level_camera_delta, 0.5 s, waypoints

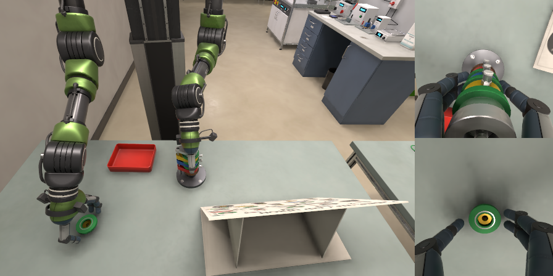R -336 603 237, 0 100 1, 17 -1 99, 70, tips 0 -44 146, 12 43 146, -12 43 147. L -35 550 432, 1 100 0, 13 0 -99, 49, tips 0 33 145, 12 -33 147, -12 -34 147. Base. Camera 1482, 3 70 71, 100 -4 0

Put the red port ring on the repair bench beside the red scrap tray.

R500500500500500500501t500500500i500500500m500500500 L499482500500500500485t500484496i500512497m500514497 B500500500
